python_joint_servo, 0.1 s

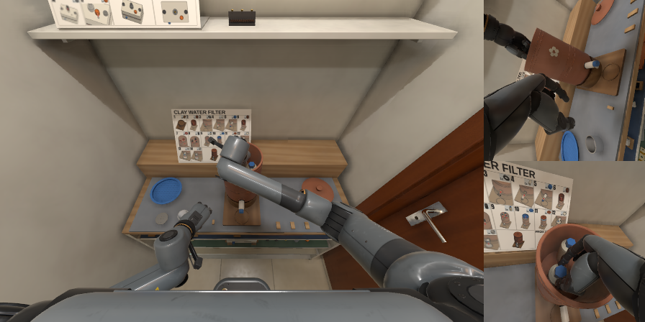R joints 37 17 -55 97 10 -92 105, 567 37 332, 3 32 -95, 82 -55 -16, 13, tips 14 23 123, 25 62 127, 6 44 64, -13 42 56. L joints -17 55 -52 130 -34 -52 41, 365 164 253, 34 30 -89, -81 58 -12, 20, tips 17 -21 124, 26 -72 125, 6 -44 74, -13 -40 66. Torso joints 926. Base. Head 0 50. Camera 127 0 876, 64 0 -77, 0 -100 0
right.servo_j([0.654, 0.293, -0.961, 1.693, 0.180, -1.603, 1.825])
right.gripper.move(0.013)
right.move_thumb(0.014, 0.023, 0.123)
right.move_index(0.025, 0.062, 0.127)
right.move_middle(0.006, 0.044, 0.064)
right.move_ring(-0.013, 0.042, 0.056)
left.servo_j([-0.291, 0.953, -0.911, 2.276, -0.596, -0.904, 0.708])
left.gripper.move(0.020)
left.move_thumb(0.017, -0.021, 0.124)
left.move_index(0.026, -0.072, 0.125)
left.move_middle(0.006, -0.044, 0.074)
left.move_ring(-0.013, -0.040, 0.066)
torso.move(0.926)
base.move(0.000, 0.000, 0.000)
head.move(0.000, 0.873)

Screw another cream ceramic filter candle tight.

right.servo_j([0.653, 0.291, -0.960, 1.688, 0.185, -1.600, 1.823])
right.gripper.move(0.021)
right.move_thumb(0.015, 0.017, 0.123)
right.move_index(0.026, 0.072, 0.125)
right.move_middle(0.006, 0.044, 0.068)
right.move_ring(-0.013, 0.041, 0.060)
left.servo_j([-0.290, 0.953, -0.911, 2.276, -0.595, -0.904, 0.708])
left.move_ring(-0.013, -0.041, 0.066)
head.move(0.003, 0.872)
